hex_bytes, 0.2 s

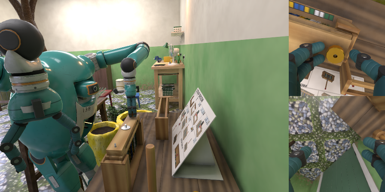R -219 211 315, 0 100 0, 81 0 59, 84, tips 0 -51 145, 12 50 147, -12 50 147. L -78 310 794, 0 100 0, -10 0 100, 40, tips 0 29 146, 12 -28 147, -12 -28 146. Base. Camera 504, -2 28 96, 100 6 0

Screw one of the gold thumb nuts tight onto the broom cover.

8008008008008008005558008008008008008008008008008047FA7F47FD7FD428AED800800800800800800800800800800800800
